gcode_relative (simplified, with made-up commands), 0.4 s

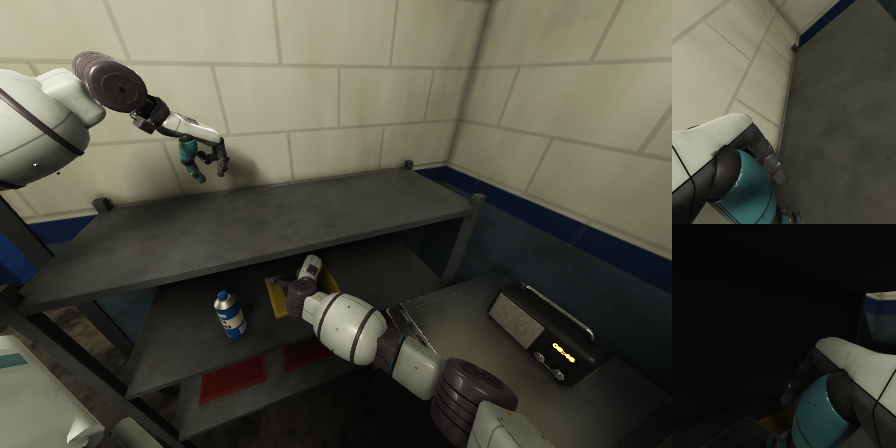R 661 425 913, 42 48 -77, 90 -12 42, 19, tips 21 31 153, 23 85 155, 9 54 92. L 509 603 1344, 12 24 -96, -96 27 -5, 16, tips 22 -33 153, 23 -84 155, 9 -54 93. Head 25 33. Camera 117 38 1563, 76 35 -54, 42 -91 0

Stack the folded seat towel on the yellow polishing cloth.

T1 G91 G1 X-11.6 Y-22.8 Z-16.1 A5.9 B9.7 C-11.4 S18.7
